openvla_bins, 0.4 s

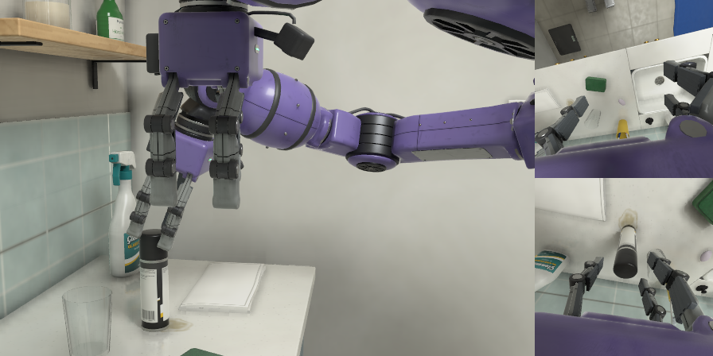R -176 80 919, -35 92 20, -16 15 -97, 75. L -50 14 535, -1 99 15, -15 15 -98, 128. Camera 395, 1 -99 -15

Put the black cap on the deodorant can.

161 91 117 128 128 128 149 128 128 128 128 128 128 255
